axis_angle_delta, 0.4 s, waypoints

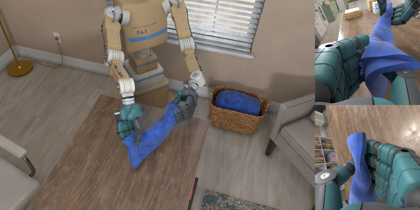R 891 -453 945, 65 -18 -74, -75 -34 -57, 3, tips 0 -26 180, 43 3 182, 14 3 182, -14 3 182, -43 3 182. L 839 -178 934, 55 -81 -19, -84 -52 -17, 0, tips 0 17 180, 43 -7 183, 14 -7 184, -14 -7 184, -43 -6 183. Camera 1728 -751 2145, -61 31 -73, 45 89 0

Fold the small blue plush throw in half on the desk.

right position: 0.1 -0.1 0.0; rotation: 0.13 -0.83 -0.54 0.9; gripper: 0.0; thumb: 0.0 2.4 -1.0; index: 0.0 -0.8 -0.4; middle: 0.0 -0.8 -0.4; ring: 0.0 -0.8 -0.4; little: 0.0 -0.8 -0.4
left position: 0.2 0.1 -0.1; rotation: 0.35 0.23 0.91 0.9; thumb: 0.0 -2.5 -1.2; index: 0.0 1.1 -0.5; middle: 0.0 1.1 -0.5; ring: 0.0 1.1 -0.5; little: 0.0 1.1 -0.5
